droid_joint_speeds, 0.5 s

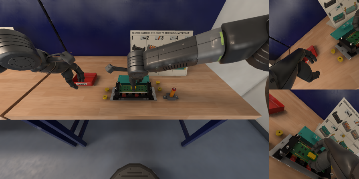R joints 133 12 -118 101 80 -62 92, 535 8 65, 0 0 -100, 100 0 0, 34, tips 15 22 124, 23 71 125, 6 71 125, -10 40 66, -22 39 59. L joints 145 64 -119 120 82 -69 57, 488 271 129, 0 0 -100, -100 0 0, 34, tips 15 -22 124, 24 -71 125, 6 -71 125, -10 -40 66, -21 -39 60. Torso joints 180. Base. Head 0 36. Camera 165 2 413, 70 0 -71, 0 -100 0

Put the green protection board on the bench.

[0.00, 0.00, 0.00, 0.00, -0.01, 0.00, 0.01, 0.75, -0.002, 0.010, 0.000, 0.000, -0.010, 0.000, 0.000, -0.010, 0.000, 0.000, 0.000, 0.000, 0.000, 0.000, 0.000, 0.00, 0.00, 0.00, 0.00, 0.00, 0.00, 0.00, 0.65, 0.000, 0.000, 0.000, 0.000, 0.000, 0.000, 0.000, 0.000, 0.000, 0.000, 0.000, 0.000, 0.000, 0.000, 0.000, 0.000, 0.000, 0.000, 0.000, 0.00, 0.00]
